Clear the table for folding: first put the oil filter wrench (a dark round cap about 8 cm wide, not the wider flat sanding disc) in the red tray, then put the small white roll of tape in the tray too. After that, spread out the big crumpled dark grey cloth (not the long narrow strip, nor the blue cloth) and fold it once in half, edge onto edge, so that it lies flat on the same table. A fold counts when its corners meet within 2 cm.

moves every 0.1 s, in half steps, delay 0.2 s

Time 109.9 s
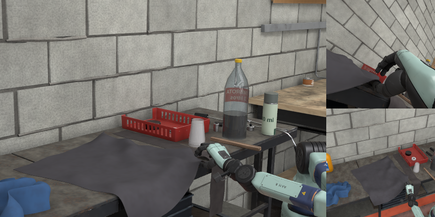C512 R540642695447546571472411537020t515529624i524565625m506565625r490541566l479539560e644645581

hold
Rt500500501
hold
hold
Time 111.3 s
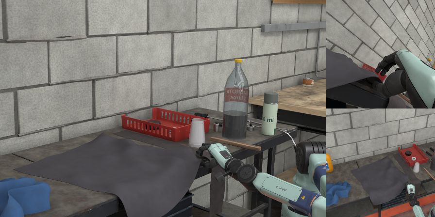C512 R540642697446547570472411537020t515529625i524565625m506565625r490541566l479539560e642650582

R498502518
R499500510
hold
hold
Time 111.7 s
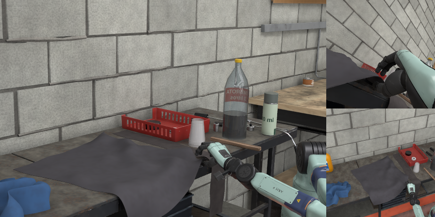C512 R540643701446546570472411537020t515529625i524565625m506565625r490541566l479539560e638655583

hold
Rt500506500i500496500m500495500
hold
Rt500506500i500496500m500495500
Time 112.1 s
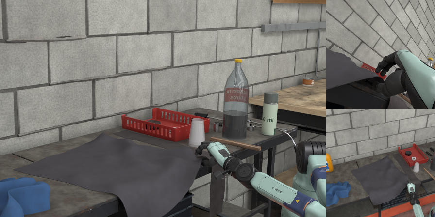C512 R540642701446546570472411537020t515529625i524565625m506565625r490541566l479539560e638655583

Rt500506499i500496500m500495500
Rt500506499i500496500m500495500
Ri500495500m500495500
Rt500504500i500495500m500494500
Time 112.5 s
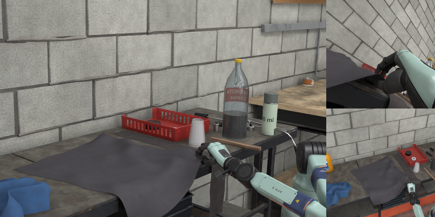C512 R540642701446546570472411537007t515537625i524559625m506558626r490541566l479539560e638655583

Rt500503500i500495500m500494500
Rt500505500i500494500m500493499
Rt500505500i500494500m500492499
Rt500503499i499493498
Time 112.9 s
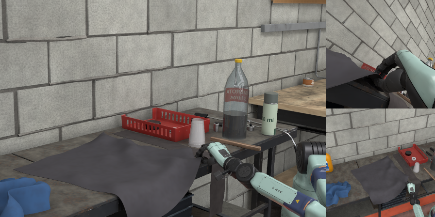C512 R540642701446546570472411537001t515538625i524555626m507554627r490541566l479539560e638655583

Rt501517494i497491497m499490495l500500499
Rt503534486i495485494m497483490r500500497l500500497
Rt505547475i493480490m496478485l501500497
Rt506547474r500500497
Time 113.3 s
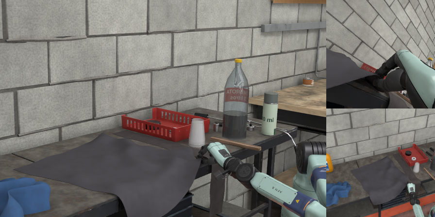C512 R540642701446546570472411537000t515535626i524550626m508551627r490541566l479539559e638655583

Rm496477485r500500497l501501498
Rl501500498
Rr500500497l500500498
Rr500500497l500500498
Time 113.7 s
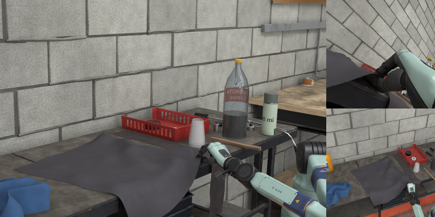C512 R540642701446546571472411537000t516537626i525551626m507552627r490541562l479539556e638656583

Rl500500498
R500500500r500501497l500501498
R495484502498498499500l500501498
R489462502495498496500
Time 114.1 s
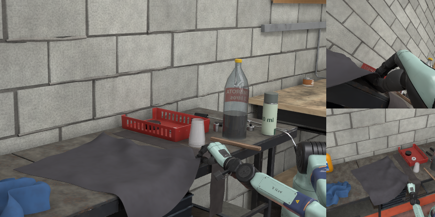C512 R540642701446546571472411537000t516537626i525551626m507552627r490541558l479540553e638656583

R482442504493496495500r499501499l500501499
R479432505493496495500t505546475
R476428507493496495500r499501499
R476426508493496495500r500501499e448432497
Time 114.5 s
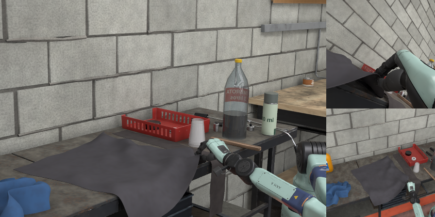C512 R538637701446549569470413539000t516538626i525551626m507552627r490542556l478541551e633649582

R470426513494496494500e443422499
R464426517494498494500e439412504
R458428521493500495500
R456428523493500495500
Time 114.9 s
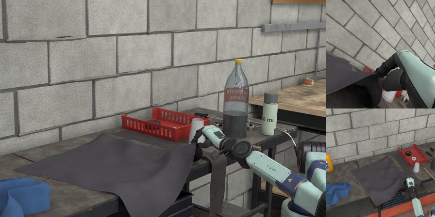C512 R534627702446553566467415541000t516538626i525551626m507552627r490543556l478541551e627640581

R453428524493500495500
R453426524491500495500
R453426524491500495500
R453426524491498495500
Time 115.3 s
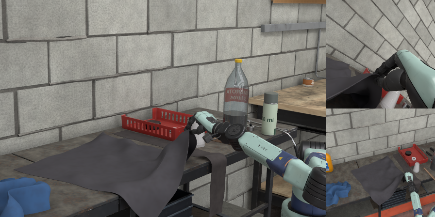C512 R527614706449558563463418545000t516538626i525551626m507552627r490543556l478541551e617615584

R456432523493498495500
R461438520495500496500
R471454515497500497500
hold
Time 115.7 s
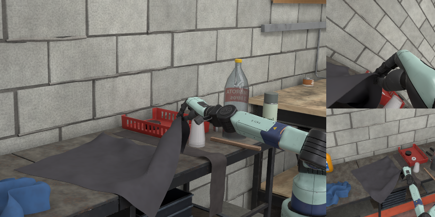C512 R520604709450562561461422548000t516538626i525551626m507552627r490543556l478541551e616595590

hold
hold
hold
hold
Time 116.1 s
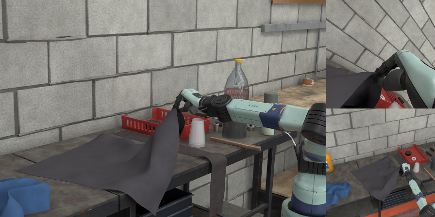C512 R517598711451564560460423549000t516538626i525551626m507552627r490543556l478541551e618581597

hold
hold
hold
R501512504510500491500
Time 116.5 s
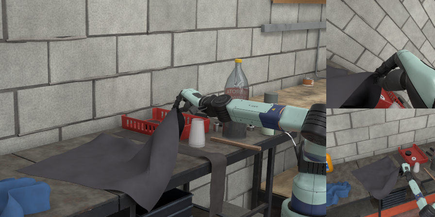C512 R517598711451564560460423549000t516538626i525551626m507552627r490543556l478541551e618582597

R503522510519500481500
R504534514528500474500e434624458
R505536515532500471500e424654458
R505538515533500472500e422668468
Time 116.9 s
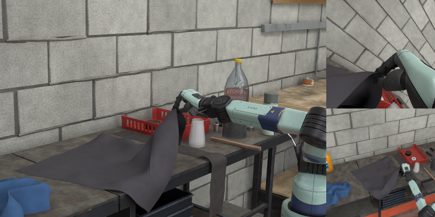C512 R517600712455563564455422544000t516538626i525551626m507552627r490543556l478541551e613590594

R505538517533500472500
R503538516533500472500
R503538516533500472500
R500540511532500471500
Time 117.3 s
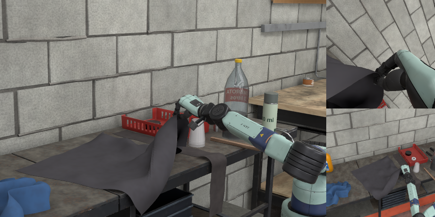C512 R518606715464556575443424530000t517538626i525551626m507552627r490543556l478541551e601616589

R497540503528500474500
R489540490516500484500e500562500
R483540477501500496500
R474540465492500504500
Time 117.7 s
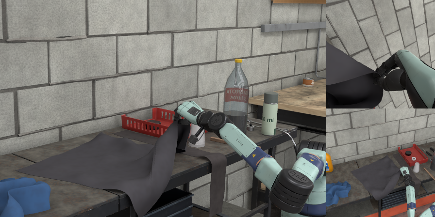C512 R518611717472548583433429519000t517538626i525551626m507552627r490543556l478541551e597631590

R470540458487500508500
R467540454487500508500
R468540453486500510500
R466540452486500510500
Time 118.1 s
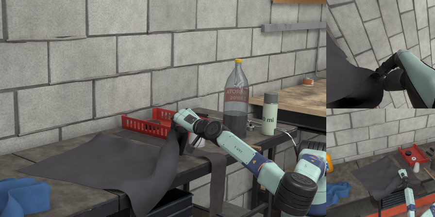C512 R515618713472549583432429519000t517538626i525551626m507552627r490543556l478541551e601629588

R468540453486502510500
R468540453487502508500
R467540454487502508500e516420516
R469538455487500508500e507444515
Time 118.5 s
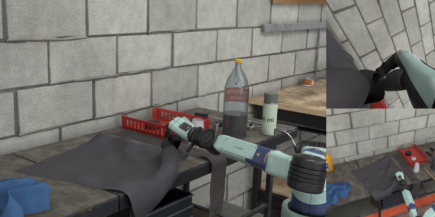C512 R510624705470554579436427525000t517538626i525551626m507552627r490543556l478541551e608613587

R472534460488500509500e504460512
R480524472492500506500e502476507
hold
hold
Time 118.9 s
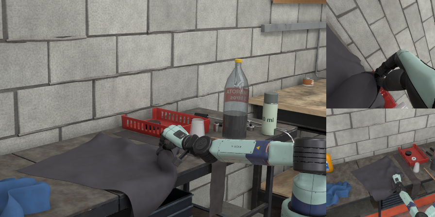C512 R505630698468558575440426530000t517538626i525551626m507551627r490543556l478541551e610602590

hold
hold
hold
R512506485497502508500
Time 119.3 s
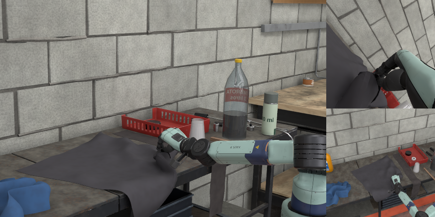C512 R503632696467559574441426532000t517538626i525551626m507552627r490543556l478541551e610600590

R521514469497504516500
R531522456496504522500
R533524454496504524500
R535522455494506523500
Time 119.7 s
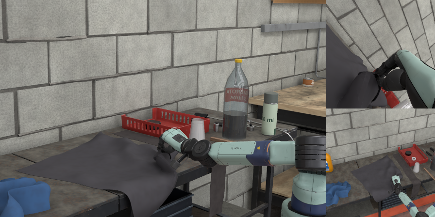C512 R505633693465558574444424533000t517538626i525551626m507552627r490543556l478541551e614603588

R535522455495506521500
R534520457493506519500
R534518459493508519500
R535516461491508518500
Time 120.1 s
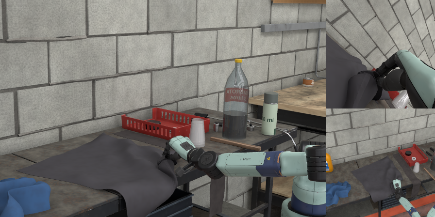C512 R510636687460555573454419537000t516538626i525551626m507552627r490543556l478541551e620607585

R534516463491508518500
R535516466492508516500
R532516469493506514500e534492499
R523510478494504511500e523490500
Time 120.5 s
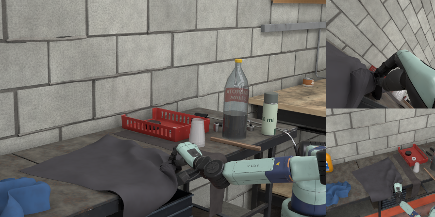C512 R515639680457554573465416541000t516538626i525552626m507552627r490543556l478541551e627608584

Re512492502
hold
hold
hold
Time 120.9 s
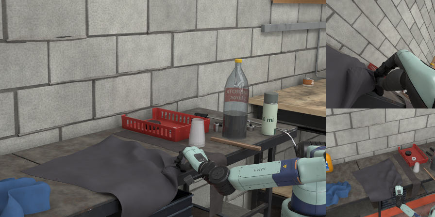C512 R519641676455553572472415545000t516538626i525552626m507552627r490543556l478541551e631607584

hold
hold
hold
hold
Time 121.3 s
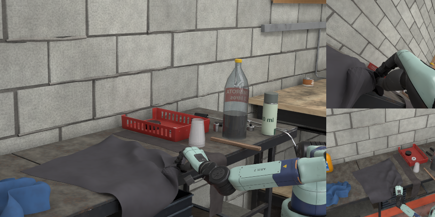C512 R519641676455553572472415545000t516538626i525552626m507552627r490543556l478541551e631607584

hold
hold
hold
hold
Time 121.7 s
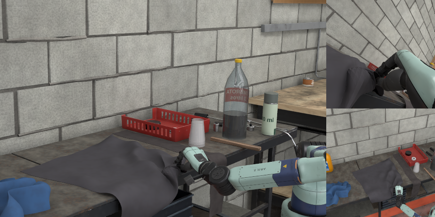C512 R519641676455553572472415545000t516538626i525552626m507552627r490543556l478541551e631607584

hold
hold
hold
hold
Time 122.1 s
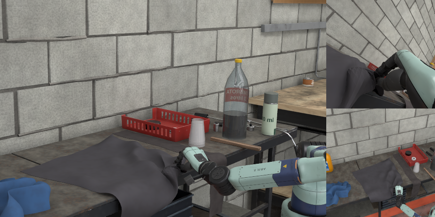C512 R519641676455553572472415545000t516538626i525552626m507552627r490543556l478541551e631607584

hold
hold
hold
hold
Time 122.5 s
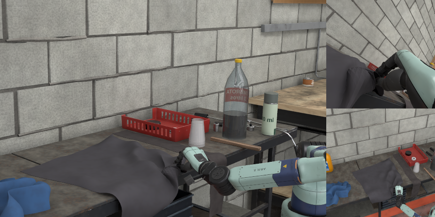C512 R519641676455553572472415545000t516538626i525552626m507552627r490543556l478541551e631607584

hold
hold
hold
hold
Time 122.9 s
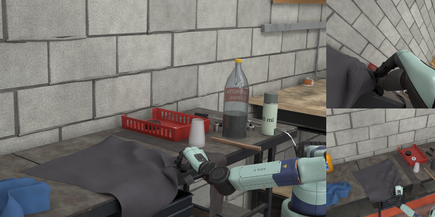C512 R519641676455553572472415545000t516538626i525552626m507552627r490543556l478541551e631607584

R487474506495490496500
R472446513490478492500
R461420520486468486500
R455408524484464486500
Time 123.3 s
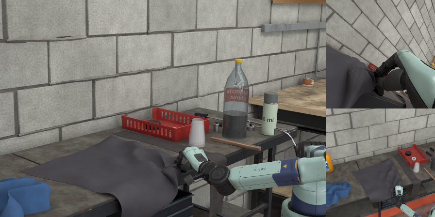C512 R519640676455553572471415545000t516538626i525552626m507551627r490543556l478541551e631607584

R453404526484460484500
R452406523484460486500
R451412519484458484500
R449420512484460484500
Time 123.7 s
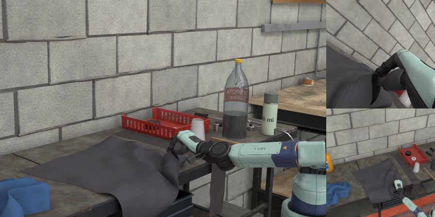C512 R511627679447562558457422545000t517538626i525551626m507551627r490543556l478541551e630598587

R446432502488460481500e455440537
R444444495490460480500e456432546
R443454488491458478500e456428552
R442462484493458478500e457422561
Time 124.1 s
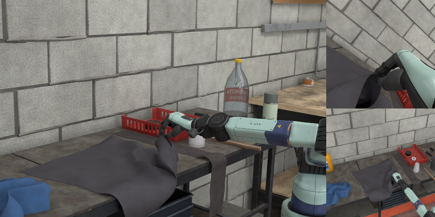C512 R503615681443572540440431540000t517539626i525551626m507551627r490543556l478541551e624588592

R441464481493458478500e459420568
R440466479492460480500
R440468479490460480500
R440468479491460478500
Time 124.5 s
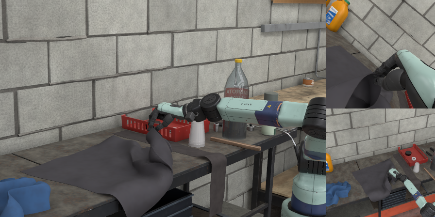C512 R494608678446580524424441527000t517539626i525551626m507551627r490543556l478541551e618576601

R441478475491460478500
R445488470493460478500
R449504463495460479500e441484553
R455518459499460478500
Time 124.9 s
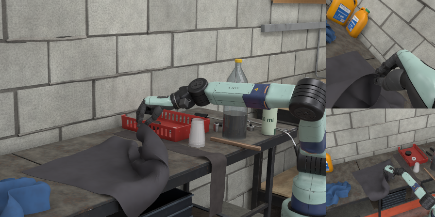C512 R483604673454588507412453509000t517539626i525551626m507551627r490543556l478541551e608564616

R459534454501462479500
R461548448503462480500
R462558444503462480500
R463562442504462478500
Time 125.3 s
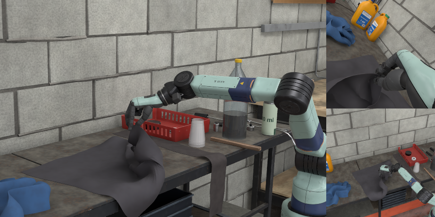C512 R477606667463593498408463492000t517539626i525551626m507550627r490543556l478541551e600564621

R467560444503466480500
R472554452502470482500
R482538468500480487500
hold
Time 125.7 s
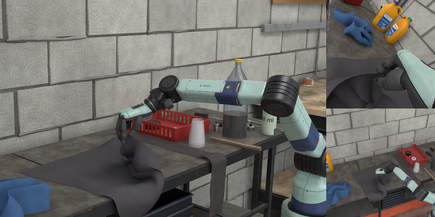C512 R471616658475597494407474472000t517539626i525551626m507550627r490543556l478541551e591567624

R496506492
hold
hold
R500500500
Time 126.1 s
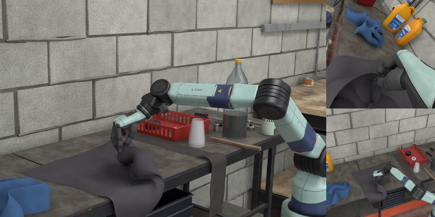C512 R469621654481598492409480464000t517539626i525551626m507550627r490543556l478541551e587570626

hold
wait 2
R482514515501502498500
R462528529502504494500
R446544545503504491500
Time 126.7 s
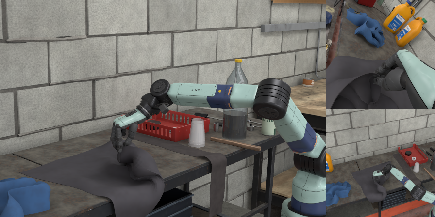C512 R469621654481598492409479464000t517539626i525551626m507550627r490543556l478541551e586570626

R442548550503504491500
R447552549503504491500
R454550547503506492500
R463552544503506492500e452544523
